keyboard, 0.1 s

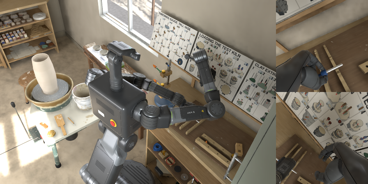R 408 955 1137, 0 96 -27, 73 19 66, 36, tips 14 21 124, 24 72 125, 6 72 125, -10 40 66, -21 39 59. L 370 1232 1111, 17 97 -19, -75 1 -66, 5, tips 15 -32 124, 16 -59 125, 6 -44 65, -10 -40 58, -21 -41 53. Base. Camera 1315, 0 67 74, 100 0 0

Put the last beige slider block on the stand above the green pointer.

L> x5 middle 0 -1 -2 little 0 -1 -1
